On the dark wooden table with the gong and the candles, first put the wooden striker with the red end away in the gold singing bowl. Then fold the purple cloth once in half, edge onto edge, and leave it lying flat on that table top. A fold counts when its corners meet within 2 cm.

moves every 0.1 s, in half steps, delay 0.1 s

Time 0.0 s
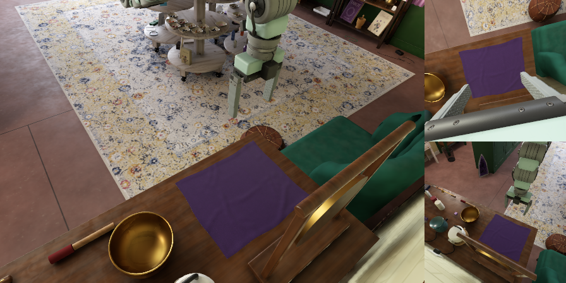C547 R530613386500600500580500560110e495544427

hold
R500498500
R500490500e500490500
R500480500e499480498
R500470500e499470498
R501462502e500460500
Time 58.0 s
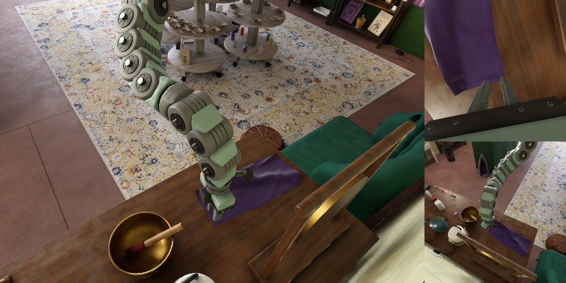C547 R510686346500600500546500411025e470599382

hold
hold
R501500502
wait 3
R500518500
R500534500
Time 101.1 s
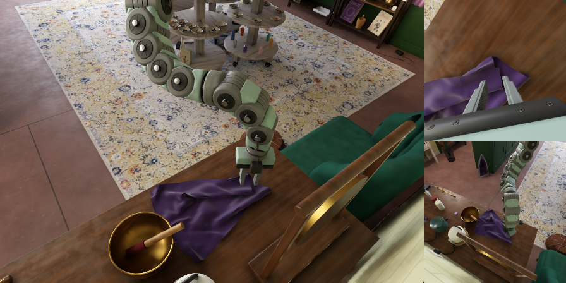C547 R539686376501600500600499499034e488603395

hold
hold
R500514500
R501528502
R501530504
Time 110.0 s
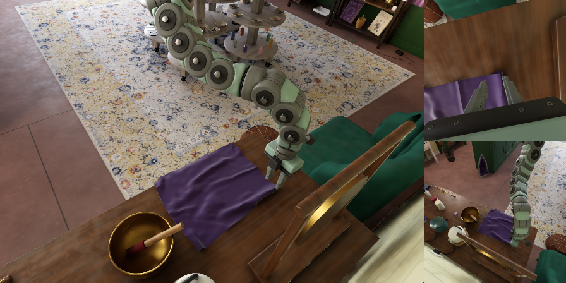C547 R561687377500600500560500420034e512598400

R490524514
R487514517
R484508522
R481504524
R484492522499498498500
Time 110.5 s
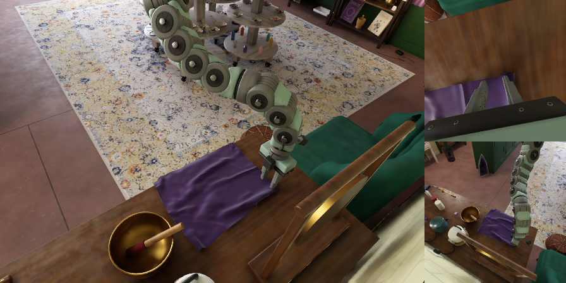C547 R557692382500600500560500420034e509602402

R489484517500494500500
R493476504501486502500e488488489
R508470491500478500500e502478482
R516474478500472500500e518476483
R522484471502468499500e530480488
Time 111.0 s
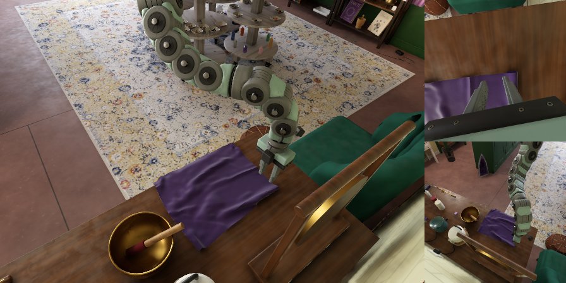C547 R556686383501600499569499428034e504602401

R524486466500466500500
R523488469498464501500
R524488471498466501500
R520490472500470500500
R509494484501480502500
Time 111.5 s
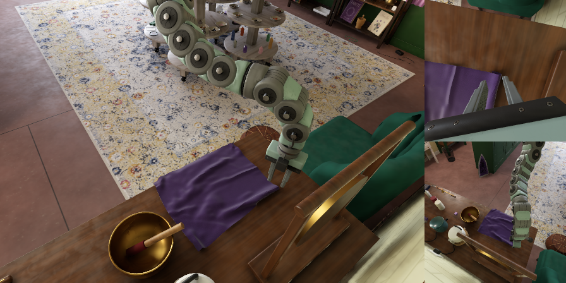C547 R563683375501600500588499452034e513596399

hold
hold
hold
R484510514500498500500
R465520529500494500500
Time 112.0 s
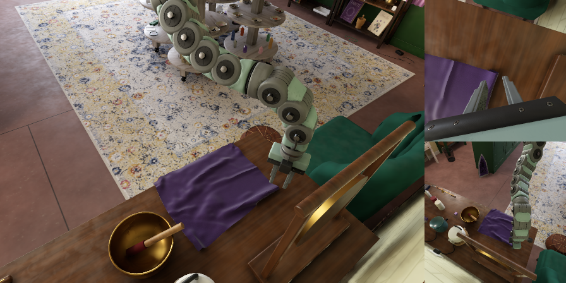C547 R563683374500600500591500458034e516595398

R448530541500492500500
R449532543500492500500
R460536533
R475536521
R491528510
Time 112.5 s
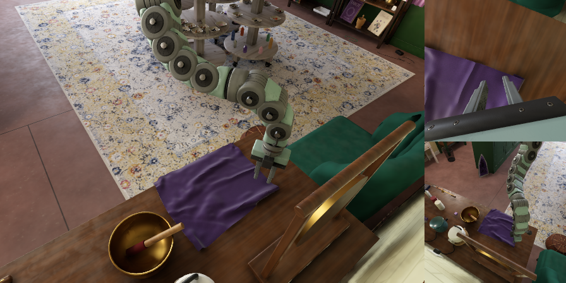C547 R552691383500600499593500463034e502603401

R495520504
hold
R500502500
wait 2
R496502506
R489502512
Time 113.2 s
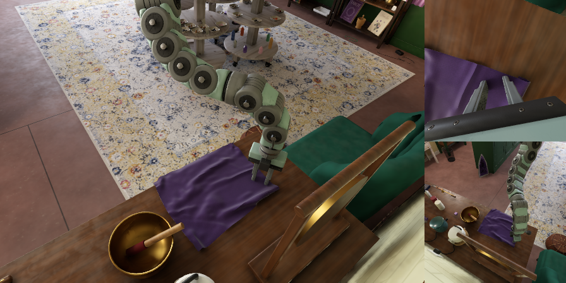C547 R551694384500600500593500463034e501605402

R483502518500498500500
R479504520
R479504518
R481504519
R482504521
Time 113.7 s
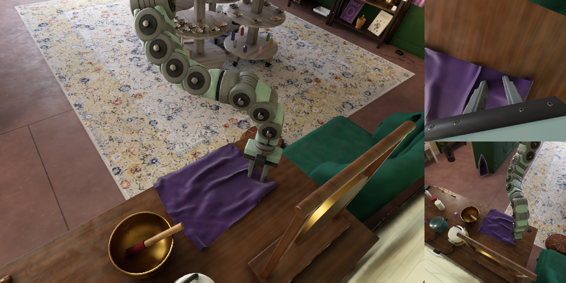C547 R548694388500600499593499464034e496607403

R481504519
R486504513
R492504507
hold
hold
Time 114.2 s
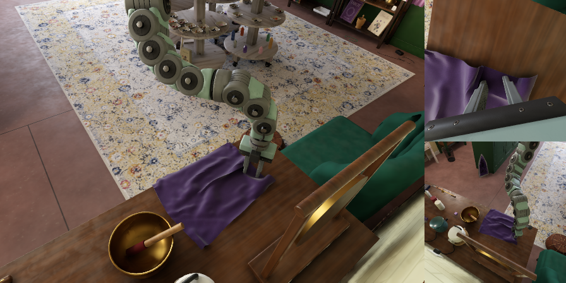C547 R544694392500600499593500464034e492608404

hold
R498480501502496499500
R500458500502492499500
R513450489500488500500
R530454481501482502500
R550466472501476502500
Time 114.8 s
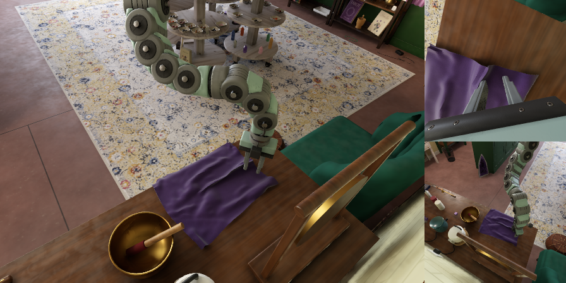C547 R544687391501600500595499468034e491606402

R556484466501474502500
R554492467500476500500
R545494470499480498500
R526496483
R509498495498496501500
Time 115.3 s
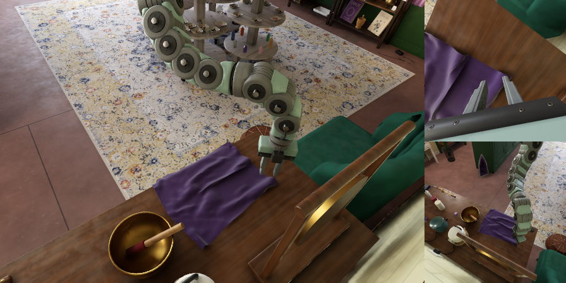C547 R557683383500600501599500489034e506599400

hold
hold
R502520495
R506542492500498500500
R508550493
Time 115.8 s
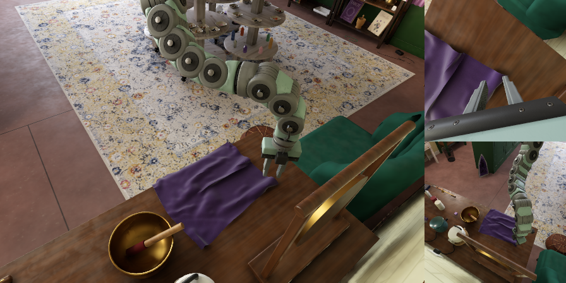C547 R559684382500600500600500491034e508599400

R508544493497498499500
R505532496
R502520499
R500510500
hold
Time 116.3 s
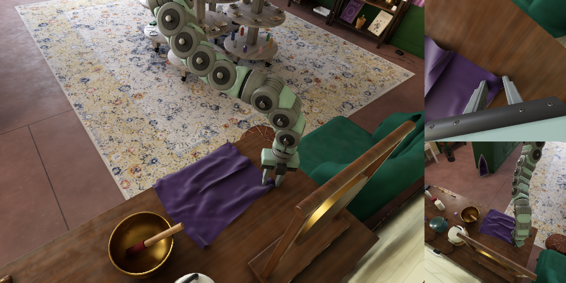C547 R560694381500600500600500492034e513601403

R498504501
hold
R498504501500500500490
R498506501500500500490
R498506501500500500490
hold
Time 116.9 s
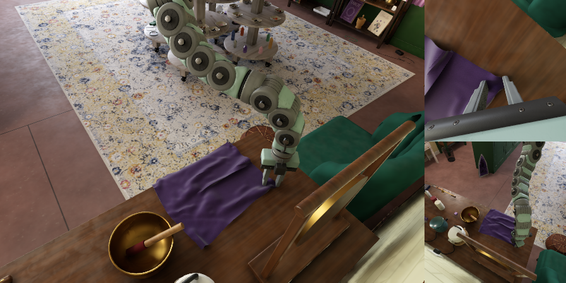C547 R560694381500600500600500493031e513602403

R496506501500500500490
R496506501500502500490
R496506501501502502490
R496506501501500502490
R496506501500500500490
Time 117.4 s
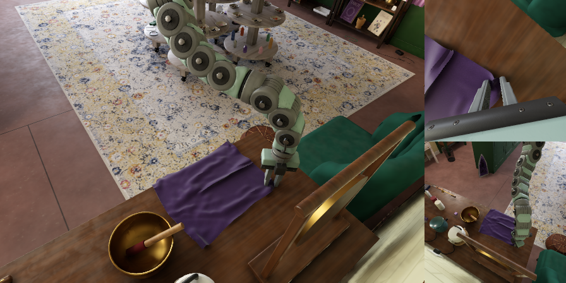C547 R560694381500600500600500492018e513602403

R496506501500500500493
R496506501500500500493
R496506501500500500495
hold
hold
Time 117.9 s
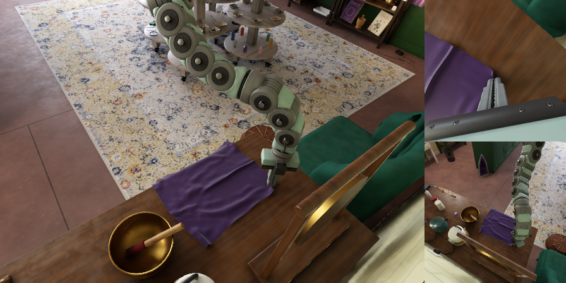C547 R560694381501600499600499492003e512602403

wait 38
R514500493494500489500
R532496483487500479500
R547494476482500472500
R559494474481500470500
R559494474484500472500
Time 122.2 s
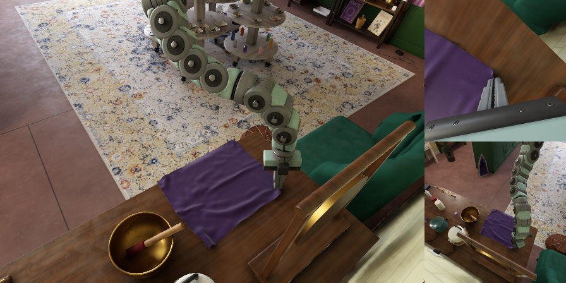C547 R567693377514598490599485493002e508604404

R556496472485500475500
R552498472487500481500
R547500476490500484500
R543498479491500486500
R538500483492500488500
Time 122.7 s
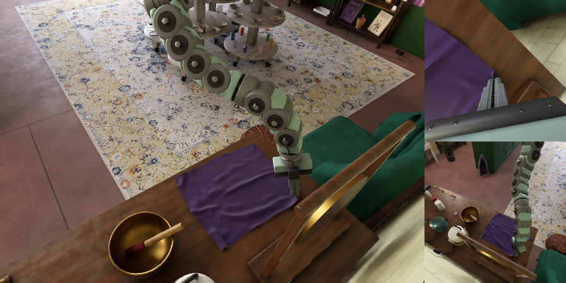C547 R580693370531593480595468496002e509606406

R524500490
hold
R502502499
R502502499499500498500
R501498502501502497500
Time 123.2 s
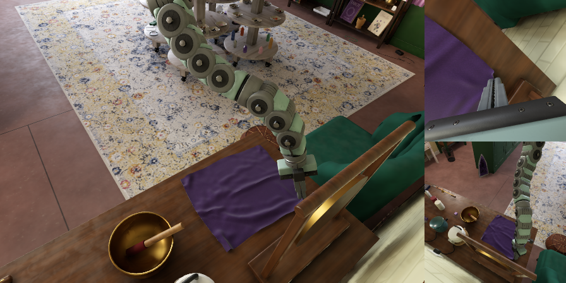C547 R585692368534591477593464497002e512606407

R493486515504510501500
R487472530510520503500
R476468548513526506500
R469470559513530508500
R458480567514532510500e480494511
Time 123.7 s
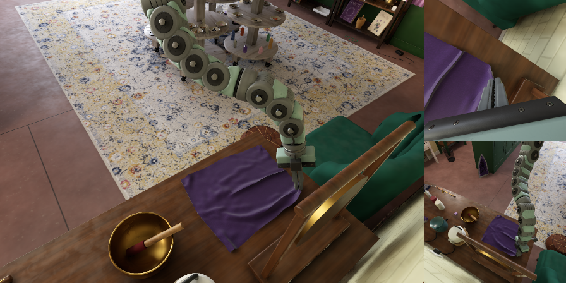C547 R581686376529593478592467481002e509605407

R456484568514532510500
R456488568511532509500
R456492568508532506500
R455498566505530502500
R454500562503530501500
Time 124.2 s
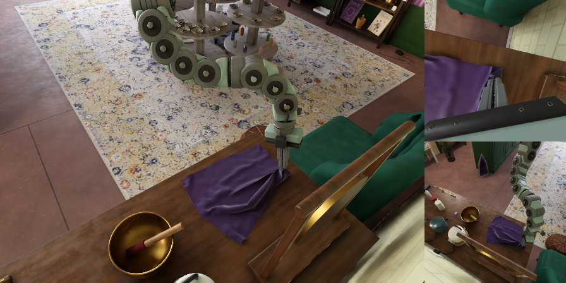C547 R569683394518596480584474452002e502606413

R453504560500528500500
R454508558497528499500e472518541
R461506553496526499500
R463506546496524499500
R480502528
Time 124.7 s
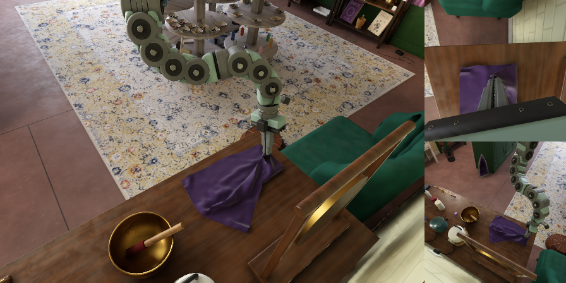C547 R558684409514596474570472434002e493611424

R494502508500506500500
hold
hold
hold
R494508515498502501500
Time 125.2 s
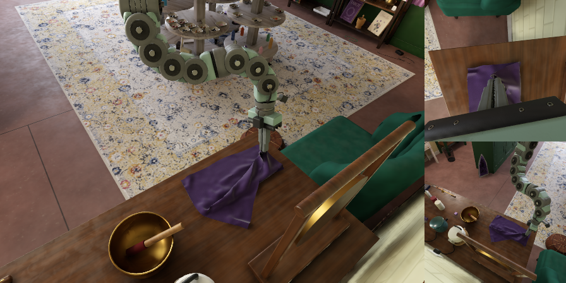C547 R556684411513595473566471431002e492613427

R490520527497506499500
R489526531497508497500
R491526524497508497500
R494524521497506497500
R494520515497504499500
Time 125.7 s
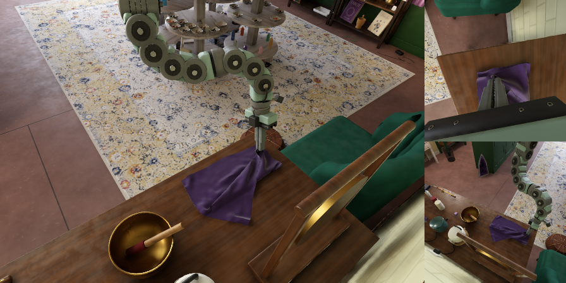C547 R554690417513595470562469428002e490615433

R496512508
R499504503500502500500
hold
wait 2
R498498501500500500531
R498494501
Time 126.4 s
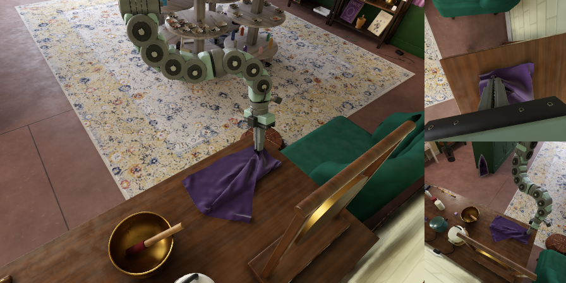C547 R554692418513594469561468427002e490617435

R500492500
R501492502
R501494502
R501494502
R503492501
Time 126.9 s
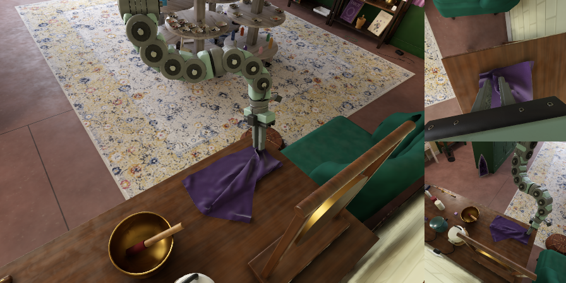C547 R553690419513594469561468427022e490616435

R501488502
R499472503507500502500e504488486
R495458498512500504500e506480475
R490454472515502507500e507476459
R486458448519502506500
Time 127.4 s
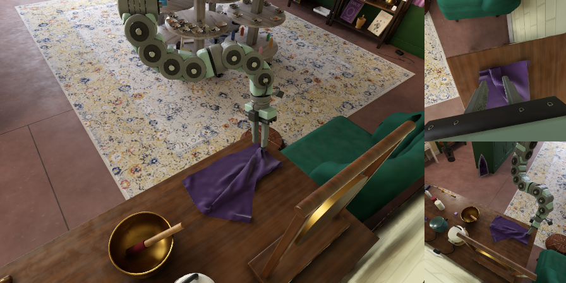C547 R553684419512596473561471426033e490614433

R484470421517504507500
R478484406515504507500
R481488401515502506500
R480490399514502504500
R477494402512504504500e498480425
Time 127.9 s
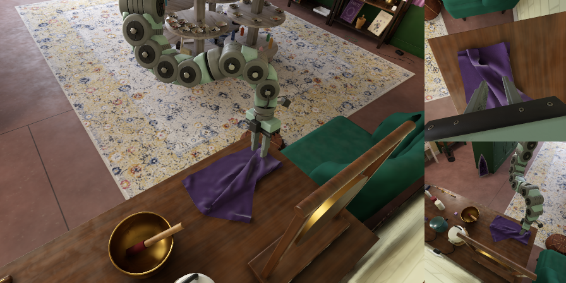C547 R549677399507599487560486421033e490609416

R477498407510504503500e497480429
R478502410507504502500e498482437
R475508414505502502500
R474512418503502503500
R472514419503504503500
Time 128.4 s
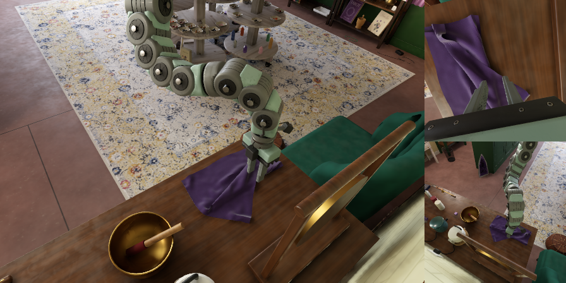C547 R542677374503600496558495419033e490604399

R473514421503504503500
R473514421503504501500
R479510433501504502500
R483508449501502502500
R490504472
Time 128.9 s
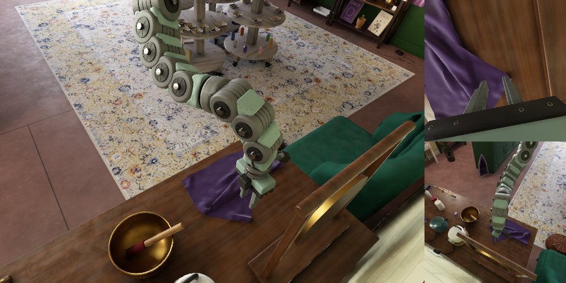C547 R535681354501600500555500417033e491600387

hold
R498502501
hold
R500504500
R502516499
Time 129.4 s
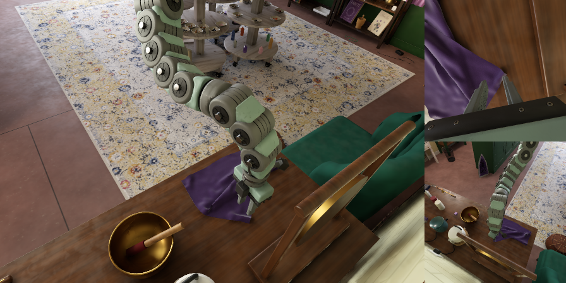C547 R534681350500600500555500417033e492599385

R502532499
R500540500
R497542499498500501500
R499538498
R501530502
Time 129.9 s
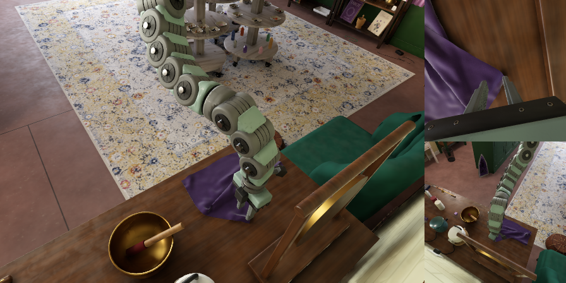C547 R534689350500600500555500416033e495602386

R500522500
R498514501
R500506500
hold
hold
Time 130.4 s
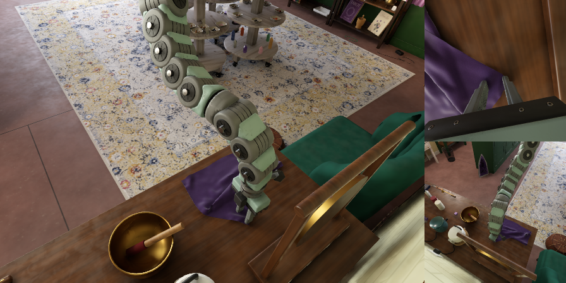C547 R534694350500600499555499417033e496603386

R499506503500500500490
R499504503500500500490
R499504503500500500490
hold
R498506501500500500490
R498506501501500502490
R499504503501500502490
R499504504500500500493
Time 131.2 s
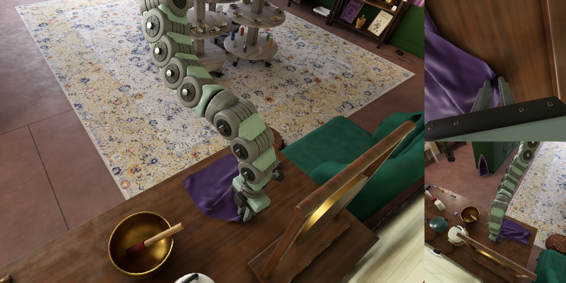C547 R534694349500600499555499417014e497603386

R498506505500500500494
hold
hold
R499504503
hold
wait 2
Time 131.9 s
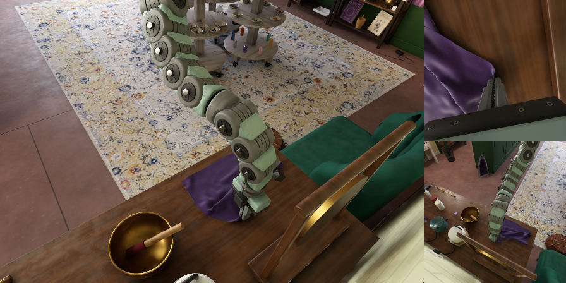C547 R535694350500600499555499417002e497603387

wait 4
R499506503
hold
R497504503
hold
hold
hold
R499506503
hold
hold
hold
R499504503
hold
hold
hold
R499506503
hold
hold
R499504503
hold
hold
R499506503
hold
hold
R499504503
hold
hold
R499506503
hold
hold
hold
R499504503
hold
hold
R492492509502486499500
R485482518502472499500
R474478524499464498500
R471476527499464496500
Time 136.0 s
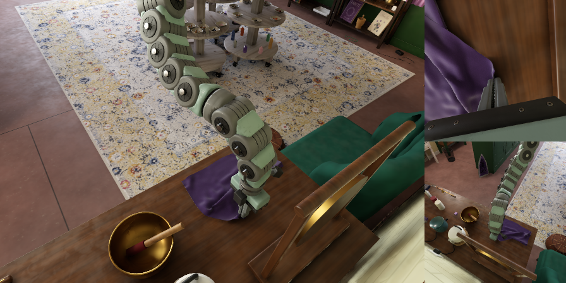C547 R533692351500600499563500422002e493603387

R460478533499464496500
R455482536499464496500
R448486539497464497500
R444490540497466497500
R441494543496466495500
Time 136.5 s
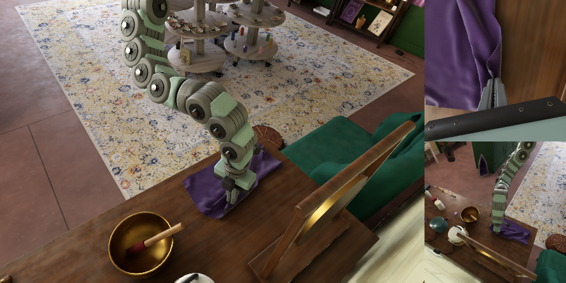C547 R523686360504600496584495447002e474606392

R439498544494466494500e406498528
R435502544492466496500e405494530
R438502542492464494500
R441506539493466492500
R443508536491466492500
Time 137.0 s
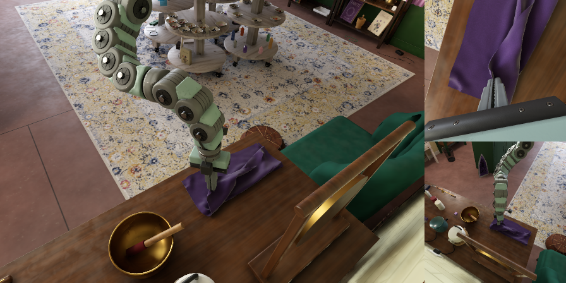C547 R507685371510599491596488476002e450606401

R450510532491470492500
R458510527492474494500
R477506514494484496500
hold
hold
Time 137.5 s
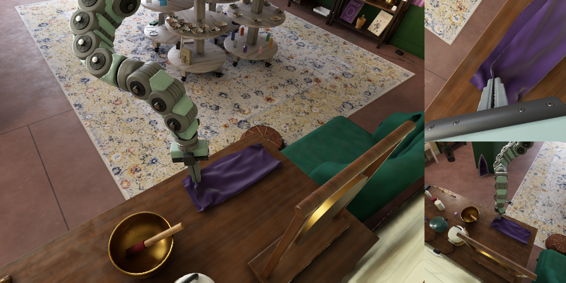C547 R495687378518598487598482501002e433603409

hold
hold
hold
hold
R492508501492486496500
R482516502485474494500
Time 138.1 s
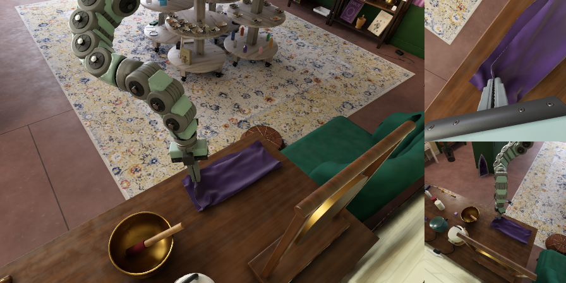C547 R496687378518597487598481501002e433603409

R475522507483468493500e455500530
R481520506484470491500e458508538
R489512506489482493500e473506526
Re491502510
hold
